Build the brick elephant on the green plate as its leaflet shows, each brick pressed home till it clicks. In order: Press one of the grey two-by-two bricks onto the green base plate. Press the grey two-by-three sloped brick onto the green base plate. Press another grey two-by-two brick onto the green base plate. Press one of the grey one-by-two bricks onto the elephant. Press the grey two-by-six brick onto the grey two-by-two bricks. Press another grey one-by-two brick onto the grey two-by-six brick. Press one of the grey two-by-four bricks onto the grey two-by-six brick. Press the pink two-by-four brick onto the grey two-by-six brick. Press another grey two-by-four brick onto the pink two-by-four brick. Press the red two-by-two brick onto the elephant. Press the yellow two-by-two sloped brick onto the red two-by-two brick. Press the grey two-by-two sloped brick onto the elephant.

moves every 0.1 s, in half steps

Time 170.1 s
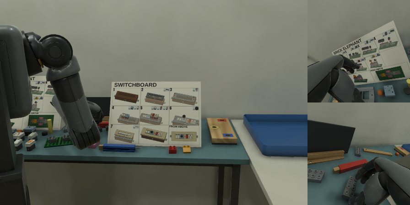C516 R426615576486596524587501549043t516517623i526576625m506577625r487540567e442589470 L340561567500600500539500408096t517513622i529394623m506393625r482393621e286501481

R566504536510550502500
R557504532509538500500
R541504524506526499500
R525502514504514500500
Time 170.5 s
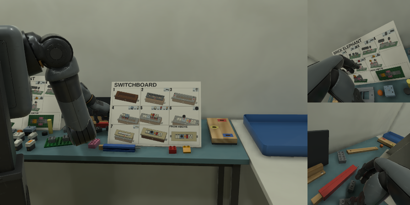C516 R438616583493594533598500520043t516517623i526576625m506577625r487540567e438588476 L340561567500600500539500408096t517513622i529394623m506393625r482393621e286501481

R513500504502506499500
hold
hold
hold
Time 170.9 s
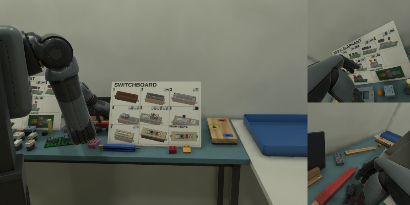C516 R440616584494594533598500518043t516517623i526576625m506577625r487540567e438588477 L340561567500600500539500408096t517513622i529394623m506393625r482393621e286501481

R506508512490498498500
R514516522480498497500
R515526524480498497500
R512534519485498497500
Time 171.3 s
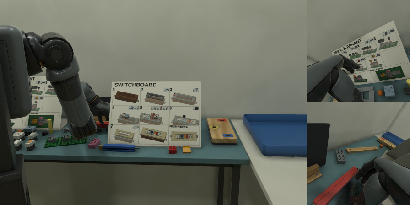C516 R443621588496598522598500519043t516517623i526576625m506577625r487540567e437586483 L340561567500600500539500408096t517513622i529394623m506393625r482393621e286501481

R507534510e505492518
R501530502497500499500
R501522497
R500514500
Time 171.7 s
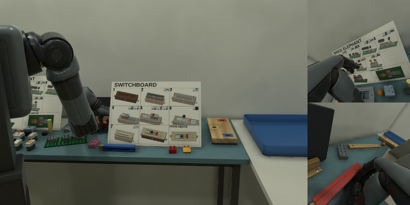C516 R444626588496598519598500519043t516517623i526576625m506577625r487540567e438585486 L340561566500600500539500408096t517513622i529394623m506393625r482393621e286501481

R500508500
hold
hold
Rt500505500i500495500m500494500
Ri499490500m500489500
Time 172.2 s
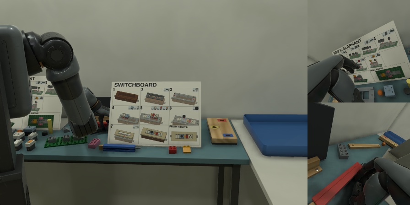C516 R444627588496598519598500519038t516520623i526574625m506574624r487540567e438585485 L340561566500600500539500408096t517513622i529394623m506393625r482393621e286501481

Rt500505500i499493500
Rt500503500i500495500m500495500
Rt500499500i500499500m500501500
Rt501514497i499493498m500493497r500500499
Rt503529491i499486496m500486495r500500497
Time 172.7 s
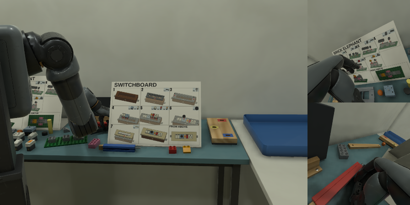C516 R443627588496598519598500519028t516523623i525567624m506568624r487540566e438585485 L340561567500600500539500408096t517513622i529394623m506393625r482393621e286501481

R500500500t504537486i499482494m500482493
Rt504532489i499484495m500485494r500500497
Rt504525492i499486496m500487495r500500497
Rt503519495i499489497m500490497r500500497
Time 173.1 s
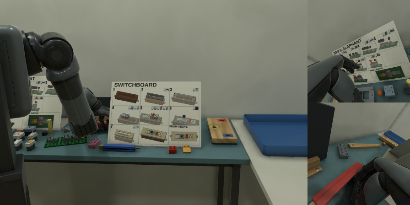C516 R443627588496598519598500519025t516525623i525566624m506566624r487540562e438585485 L340561567500600500539500408096t517513622i529394623m506393625r482393621e286501481

Rt503516496i499491498m500492498r500500497
R500490500500498500500t503513497i499492498m500493498r500500497
R499474498500496500500t502511498i499493498m500494498
R487462489500484500500t502509498m500495498r500501498
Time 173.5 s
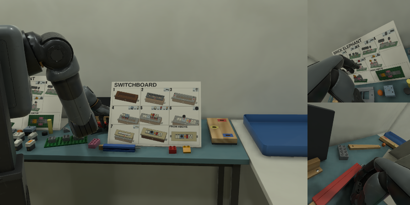C516 R443624588496598519598500521026t517524623i525567624m506566624r487540559e438585485 L340561567500600500539500408096t517513622i529394623m506393625r482393621e286501481

R467460470500464500500i500494498
R452466455501446502500t501511498i500494499r500501499
R448474451501434502500t501514497i499493498m500494498r500501499e548508432
R446482451500428500500t502518496i499491498m500492498r500501499e557500437
